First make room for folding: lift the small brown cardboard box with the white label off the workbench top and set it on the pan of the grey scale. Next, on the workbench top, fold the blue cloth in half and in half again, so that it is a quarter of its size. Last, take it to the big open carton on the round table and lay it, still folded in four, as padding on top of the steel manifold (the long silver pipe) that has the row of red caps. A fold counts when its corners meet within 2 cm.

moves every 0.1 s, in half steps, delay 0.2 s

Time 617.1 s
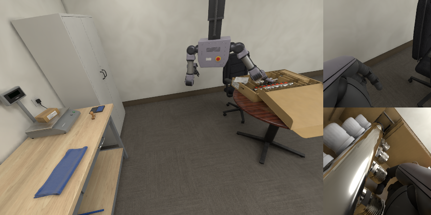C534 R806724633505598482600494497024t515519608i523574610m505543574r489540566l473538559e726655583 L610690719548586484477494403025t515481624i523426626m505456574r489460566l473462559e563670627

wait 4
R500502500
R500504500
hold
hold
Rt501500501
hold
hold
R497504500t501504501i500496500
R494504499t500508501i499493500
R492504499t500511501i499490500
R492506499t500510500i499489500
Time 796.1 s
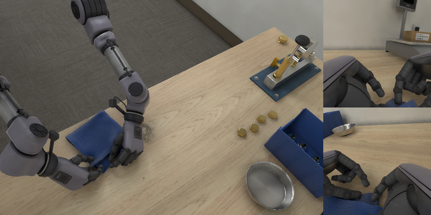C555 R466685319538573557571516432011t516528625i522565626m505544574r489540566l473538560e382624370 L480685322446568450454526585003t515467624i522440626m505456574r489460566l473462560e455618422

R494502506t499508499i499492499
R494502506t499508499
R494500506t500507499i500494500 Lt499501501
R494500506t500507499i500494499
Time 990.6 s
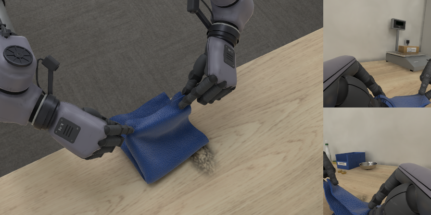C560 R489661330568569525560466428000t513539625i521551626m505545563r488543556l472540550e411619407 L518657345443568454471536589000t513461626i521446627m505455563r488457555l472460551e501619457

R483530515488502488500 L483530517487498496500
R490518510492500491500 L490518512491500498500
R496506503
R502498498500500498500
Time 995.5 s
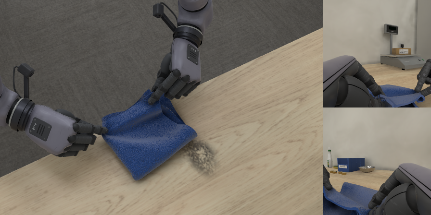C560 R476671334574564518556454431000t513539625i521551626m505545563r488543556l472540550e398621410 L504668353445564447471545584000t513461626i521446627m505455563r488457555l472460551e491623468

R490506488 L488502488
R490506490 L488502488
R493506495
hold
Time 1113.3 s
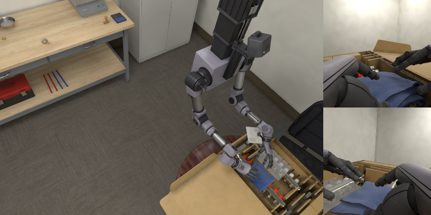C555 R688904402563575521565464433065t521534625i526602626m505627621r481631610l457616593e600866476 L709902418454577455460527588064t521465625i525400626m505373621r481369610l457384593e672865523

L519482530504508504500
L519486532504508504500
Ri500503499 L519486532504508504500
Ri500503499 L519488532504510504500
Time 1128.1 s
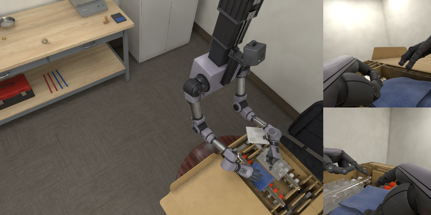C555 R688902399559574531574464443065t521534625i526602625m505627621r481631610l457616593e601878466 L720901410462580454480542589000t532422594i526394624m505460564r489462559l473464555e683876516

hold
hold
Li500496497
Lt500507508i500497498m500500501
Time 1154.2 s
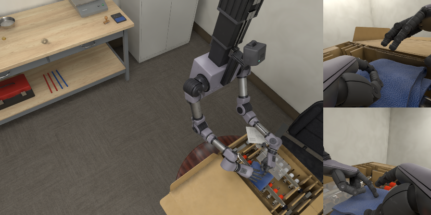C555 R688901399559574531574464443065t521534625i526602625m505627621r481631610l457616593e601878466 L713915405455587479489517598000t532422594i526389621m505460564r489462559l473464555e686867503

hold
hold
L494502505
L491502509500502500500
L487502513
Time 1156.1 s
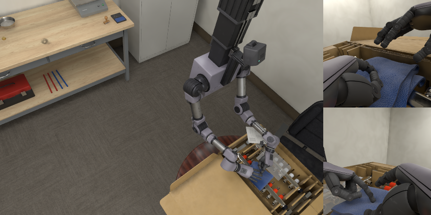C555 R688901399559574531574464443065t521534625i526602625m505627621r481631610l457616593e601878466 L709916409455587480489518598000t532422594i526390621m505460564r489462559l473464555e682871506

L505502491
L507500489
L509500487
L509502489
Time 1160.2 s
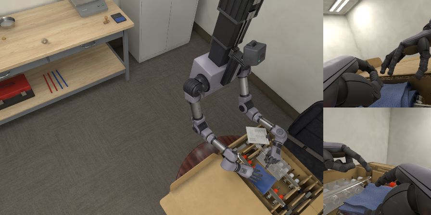C555 R688901399559574531574464443065t521534625i526602625m505627621r481631610l457616593e601878466 L716899409460584463516547587000t532422594i526390621m505460564r489462559l473464555e692871511

Lt500506508i500501501
Lt498527524i500503502m500499503r500500501
Lt490564532i500504503m500498507r500499504l500499501
Lt487575521i500505502m500499507r500498506l500499503
Lt485561506m500499506r500498506l500499504
Lt490535496m500498504l500499504
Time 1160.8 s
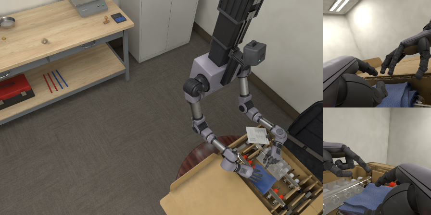C555 R688901399559574531574464443065t521534625i526602625m505627621r481631610l457616593e601878466 L716899409460584463516547587008t530448618i526391623m505459567r489462560l473464555e692871511

hold
Lt498506498
Lt499497501i500499500
L500504500500500498500t500492501i500503500
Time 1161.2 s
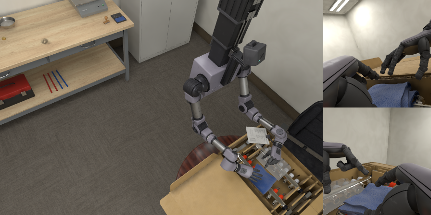C555 R688901399559574531574464443065t521534625i526602625m505627621r481631610l457616593e601878466 L716899409460584463516547587067t516510624i525399626m505457574r489460566l473463559e692871511

L500510500t500489501i499506500
L500514500t500489500i499509499
L500516500t500490500i499509500
L500518500t500489500i499510500
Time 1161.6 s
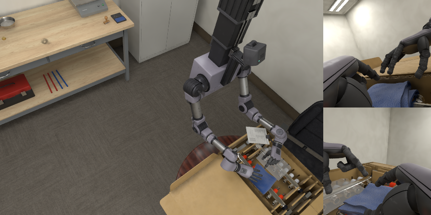C555 R688901399559574531574464443065t521534625i526602625m505627621r481631610l457616593e601878466 L716899409460584463516546587058t515503625i525403626m505456574r489460566l473462560e692871511

L500520500t500489500i499510500
L500520500t500489500i499510500
L500518500t500501500i500505500
L500518500t500497500i500503500l500500499
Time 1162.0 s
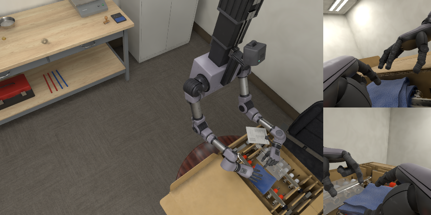C555 R688901399559574531574464443065t521534625i526602625m505627621r481631610l457616593e601878466 L716903409460584463516546587039t515490625i524416626m505456574r489460566l473462560e692871511

L500520500t500503500i500502500l500500499
L500518500t500498500i500504500l500500499
L500516500t500497500l500500501
L500516500t500496500l500500501
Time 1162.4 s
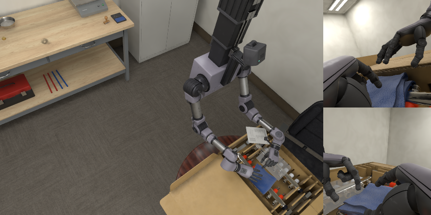C555 R688901399559574531574464443065t521534625i526602625m505627621r481631610l457616593e601878466 L716907409460584463516546587033t515487625i523421626m505456574r489460566l473462559e692871511

L500514500t500496499i500504499
L500510500t500498500i500500499
Li500499500
hold
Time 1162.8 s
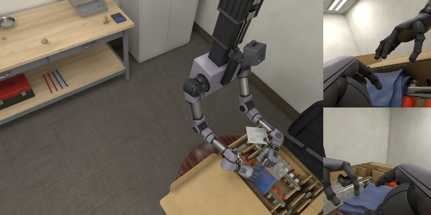C555 R688901399559574531574464443065t521534625i526602625m505627621r481631610l457616593e601878466 L716910409460584463516546587027t515484625i523425626m505456574r489460566l473462560e693870510

hold
L498500496498500500500
L493500491
L491500489
L493498489
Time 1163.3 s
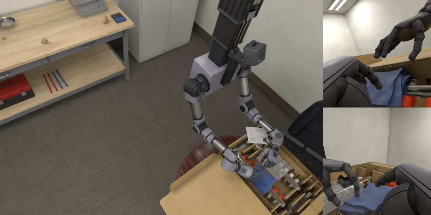C555 R688901399559574531574464443065t521534625i526602625m505627621r481631610l457616593e601878466 L716911409460584462516547587027t515483625i523424626m505456574r489460566l473462560e693870510

L495496492
L498492496500498500500
L500490498
L500490498
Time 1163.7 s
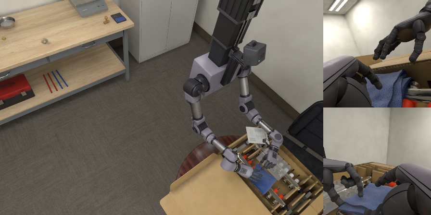C555 R688901399559574531574464443065t521534625i526602625m505627621r481631610l457616593e601878466 L714911407460583462516547587027t515483625i523424626m505456574r489460566l473462560e692869509

L500490496
L500488496
L497488494
L497490494
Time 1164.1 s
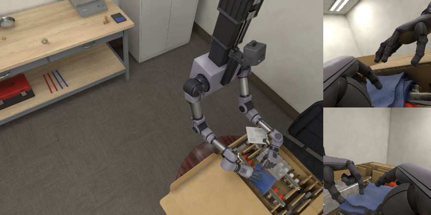C555 R688901399559574531574464443065t521534625i526602625m505627621r481631610l457616593e601878466 L714909407460583462516547587027t515483625i523424626m505456574r489460566l473462560e691870509

L497494494
hold
L500500500
hold
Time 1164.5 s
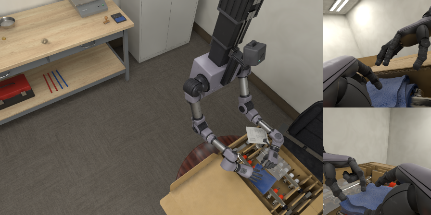C555 R688901399559574531574464443065t521534625i526602625m505627621r481631610l457616593e601878466 L714907405460583462516547587027t515483625i523424626m505456574r489460566l473462560e691869508

hold
L500500502500502502500
L502498502
L504498502
L502498504
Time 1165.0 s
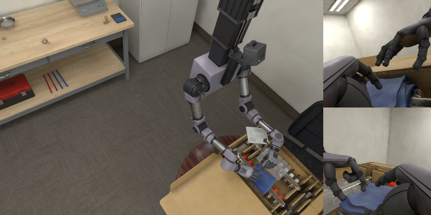C555 R688901399559574531574464443065t521534625i526602625m505627621r481631610l457616593e601878466 L714906406459583462516547587027t515483625i523424626m505456574r489460566l473462560e691869508

hold
L500500502
hold
hold
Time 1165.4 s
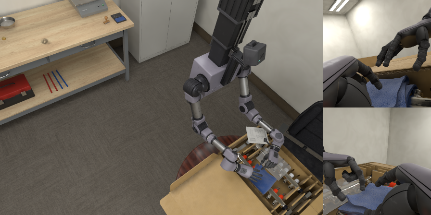C555 R688902399559574531574464443065t521534625i526602625m505627621r481631610l457616593e601878466 L714906406459583462516547587027t515483625i523424626m505456574r489460566l473462560e692869508

hold
L500502496502500498500
L497504492
L495504490
L495506490
L495506492
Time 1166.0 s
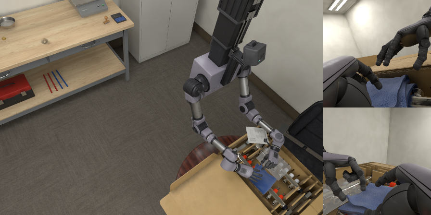C555 R688901399559574531574464443065t521534625i526602625m505627621r481631610l457616593e601878466 L714906405460584463516546587027t515483625i523424626m505456574r489460566l473462560e691869507

L495504492
L495500492
L497500492
hold
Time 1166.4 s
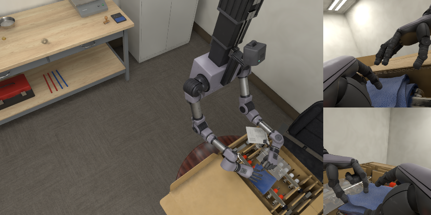C555 R688901399559574531574464443065t521534625i526602625m505627621r481631610l457616593e601878466 L713908404460584463516547587027t515483625i523424626m505456574r489460566l473462560e691868506

hold
L500500500
hold
Lt500498500i500502500
L500502502t500494500i500505500
L500502504i500505500
L501502506502500500500t500495500i500505500
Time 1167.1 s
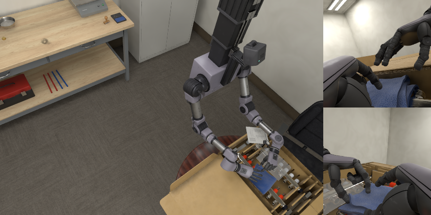C555 R688901399559574531574464443065t521534625i526602625m505627621r481631610l457616593e601878466 L713908403460584463516546587027t515482625i523425626m505456574r489460566l473462560e691867505

L501502506t500495500i500505500
L500504504502500500500t500495500i500505500
L500504504502500500500t500495500i500506500
L500502504t500495500i500506500
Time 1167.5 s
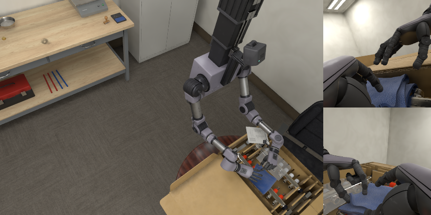C555 R688901399559574531574464443065t521534625i526602625m505627621r481631610l457616593e601878466 L713908404460584463516546587017t515476625i522431626m505456574r489460566l473462560e691868506

L499502506502500500500t500495500i500506500
L499502506504500500500t500495500i500506500
L498502504t500495500i500506500
L500502504502500500500t500494500i500506500
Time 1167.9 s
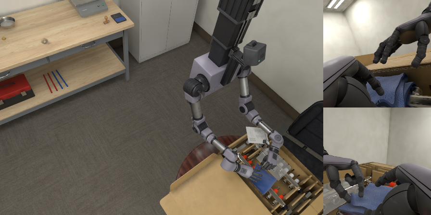C555 R688901399559574531574464443065t521534625i526602625m505627621r481631610l457616593e601878466 L713909405460585464516545588007t515470625i522438626m505456574r489460566l473462560e691868506

L500502504502500500500t500494500i500506500
L501502506t500494500i500506500
L500502504502500500500t500494500i500507499
L501504506504500500500t500493499i500507498
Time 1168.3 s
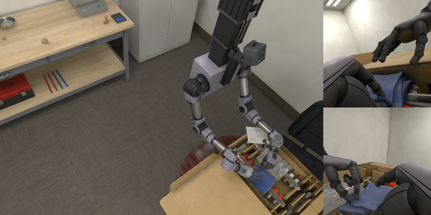C555 R688901399559574531574464443065t521534625i526602625m505627621r481631610l457616593e601878466 L713909406460585466517543589000t515463625i521445626m505456574r489460566l473462560e690869507

Lt500491499i499507498
L500502504t500493498
Lt501487496i499511496m500500499r500500499l500500498
L500500502t503483494i499516494m500500497r500500497
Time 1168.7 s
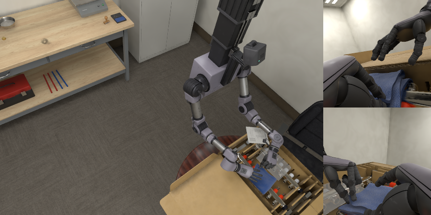C555 R688901399559574531574464443065t521534625i526602625m505627621r481631610l457616593e601878466 L713910407461586468517541590000t514462626i521448626m505456574r489460566l473462560e690869507

Lt503482494l500500497
Lm500500497r500500497
Lm500500497r500500497l500500498
Li499515494m500500497l500500498
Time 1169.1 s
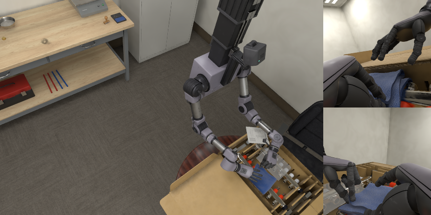C555 R688901399559574531574464443065t521534625i526602625m505627621r481631610l457616593e601878466 L713910407461586468517541590000t513461626i521449626m505456571r489460563l473462557e690869507

L498500502502500498500m500500497r500500497l500500498
L496498504m500500497r500499497l500500498
L495498507m500500497l500499498
L495500507m500500497r500499498l500499498
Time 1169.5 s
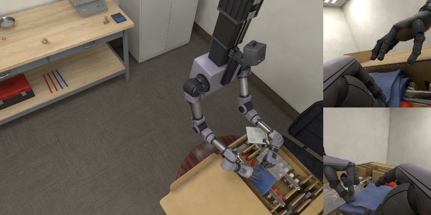C555 R688901399559574531574464443065t521534625i526602625m505627621r481631610l457616593e601878466 L713910407461587468517541590000t512461626i521449626m505456568r489460560l473462555e690869507

L493500507m500500497r500499498l500499498
L493500507m500499498l500499498
Lr500499499
Lm500499499r500499499l500499499
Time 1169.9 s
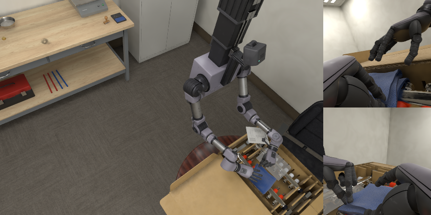C555 R688901399559574531574464443065t521534625i526602625m505627621r481631610l457616593e601878466 L711909409461587468517540590000t512461626i521449626m505456564r488459557l473461552e688871509

L500500500l500499499
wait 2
L500500502502500500500
L498500502504500502500
L496500502506500501500
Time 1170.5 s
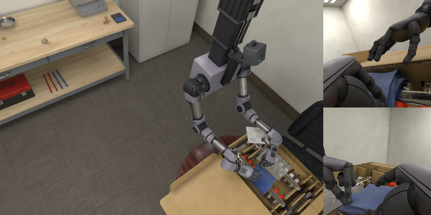C555 R688901399559574531574464443065t521534625i526602625m505627621r481631610l457616593e601878466 L711910409461587468517540590000t512461626i521450626m505455563r488457556l472460551e687871509

L496500504506500499500
L498502502508500497500
L498504502510500497500
L498502498508500499500
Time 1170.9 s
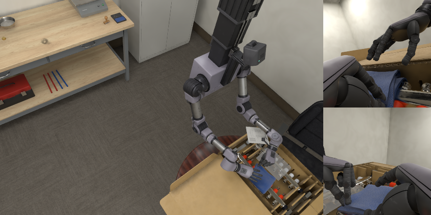C555 R688901399559574531574464443065t521534625i526602625m505627621r481631610l457616593e601878466 L711909410461588471517537591000t512461626i521450626m505455563r488457556l472460550e687871509

L500502500508500499500
hold
L500502500
hold
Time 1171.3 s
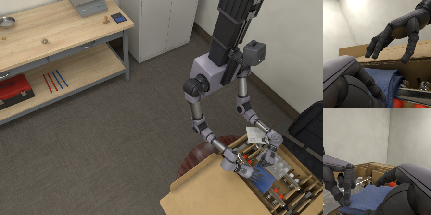C555 R688901399559574531574464443065t521534625i526602625m505627621r481631610l457616593e601878466 L710910410462590476517532593000t512461626i521450626m505455563r488457556l472460550e686870507

hold
L502502502502500498500
L503502506504500498500t503491497i499506498m500501503r500501502l500501502
L501504506506500497500t503506499i501491500m500502507r500502506l500501504
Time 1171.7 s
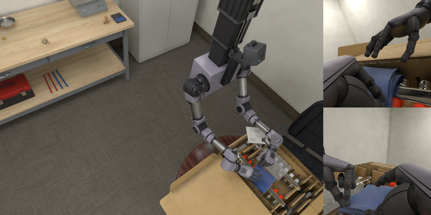C555 R688901399559574531574464443065t521534625i526602625m505627621r481631610l457616593e601878466 L710910410462590477517531594000t512461626i521450626m505455563r488457556l472460550e686870507

L501504508506500499500t503516499i502478501m500501507r500503507l501503506
L501504506506500499500t503518499i502475500m500500506r500502507l501502506
L503502506508500499500i502485499m500500506r500500505l500501505
L502500504508500499500t500505500i500497499
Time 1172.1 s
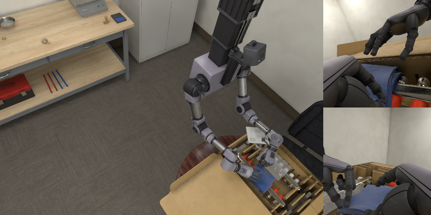C555 R688901399559574531574464443065t521534625i526602625m505627621r481631610l457616593e601878466 L711911411464591480517527595001t515466625i521442626m505457568r489460561l473462554e686870507

L502500504506500497500
L501500506506500497500r500500501
L501502506506500499500
L501500506506500499500
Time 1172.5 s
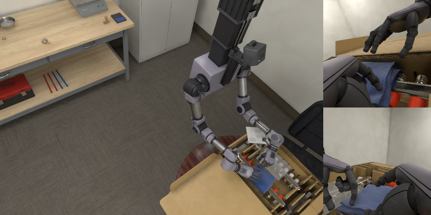C555 R688901398559574531574464443065t521534625i526602625m505627621r481631610l457616593e601878466 L711911413464592485518523596021t515479624i523428625m505457574r489460566l473463559e686870506

L503500506506500499500
L502500504506500499500
L502500504506500499500
hold
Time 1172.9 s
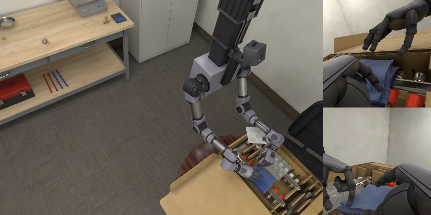C555 R688901399559574531574464443065t521534625i526602625m505627621r481631610l457616593e601878466 L711912414465593488518519597021t515479625i523428625m505457574r489460566l473462559e685870506

hold
hold
L500498500
L500494502
L500490502
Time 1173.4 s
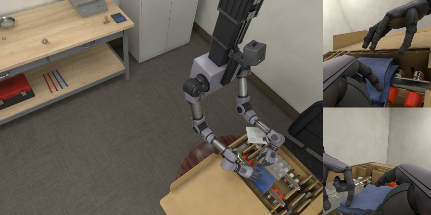C555 R688901399559574531574464443065t521534625i526602625m505627621r481631610l457616593e601878466 L712912415465593491518516597021t515479625i523428625m505457574r489460566l473462559e686869505

L500486502
L506482503494500501500
L512482503486502501500
L517486504484502504500
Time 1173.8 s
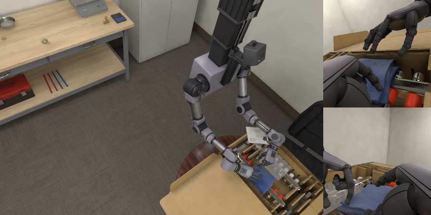C555 R688901399559574531574464443065t521534625i526602625m505627621r481631610l457616593e601878466 L712910415465593491518516597021t515479625i523429625m505457574r489460566l473462559e685869505

L517490504486500503500
L510494501490498503500
hold
hold
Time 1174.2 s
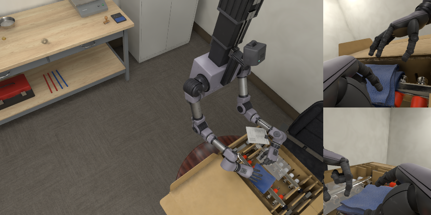C555 R688901399559574531574464443065t521534625i526602625m505627621r481631610l457616593e601878466 L715906415464592482518525595021t515479625i523429625m505457574r489460566l473462559e688871509

hold
L499500514504492504500
L497502528509484509500
L494504537511480513500
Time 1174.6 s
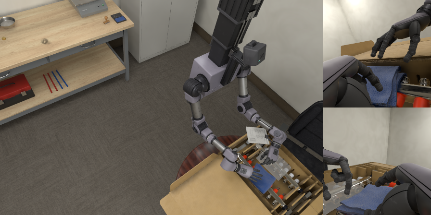C555 R688901399559574531574464443065t521534625i526602625m505627621r481631610l457616593e601878466 L715906415463591480517528595021t515479625i523429625m505457574r489460566l473462559e689871509

L493502535509480513500
L495500533509478513500
L497500532509480511500
L498502522507488507500
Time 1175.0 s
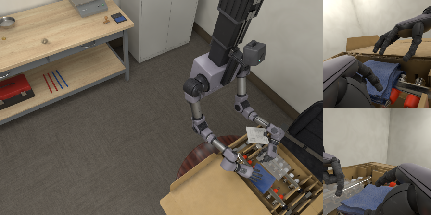C555 R688902399559574531574464443065t521534625i526602625m505627621r481631610l457616593e601878466 L714906421459589481503522597021t515479625i523429625m505457574r489460566l473462559e685875515

hold
L500500498
L500498498500500500500
hold
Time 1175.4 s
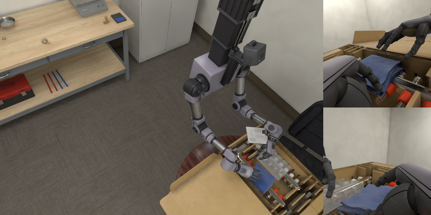C555 R688902399559574531574464443065t521534625i526602625m505627621r481631610l457616593e601878466 L714906426456588481493518598021t515479625i523429625m505457574r489460566l473462559e683878520

hold
Lt515493500i501489501m500500506r500500501
Lt539475493i503469498m500489531r500501516l500501506
Lt550455477i505447486m500446550r499474547l499493528
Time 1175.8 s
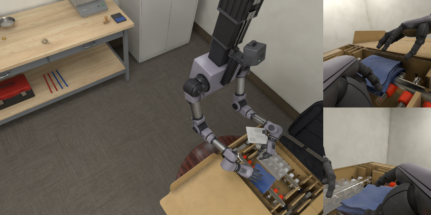C555 R688902399559574531574464443065t521534625i526602625m505627621r481631610l457616593e601878466 L713906426456588481493517598021t515479625i523429625m505457574r489460566l473462559e683878520

Lt536440461i506443473m500403529r494423547l492457544
Lt502439456i504465480m500403495r492402517l484421523
Lt487460471i502484488m500441476r493425488l484424496
Lt490485490i501494494m500489492l492463487
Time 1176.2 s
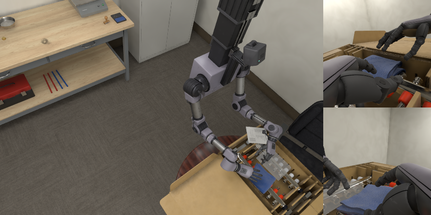C555 R688902399559574531574464443065t521534625i526602625m505627621r481631610l457616593e601878466 L713906426456588481493517598030t569437604i528377614m505407627r487435615l472455590e682877519

Lt494499502i500501500m500507506r499490492l498492494
Lt495508510i499508508m500551521r502521512l502507506
Lt488514514i498516513m500594496r507577512l509540514
Lt480519514i497523515m500593456r509601474l515574492
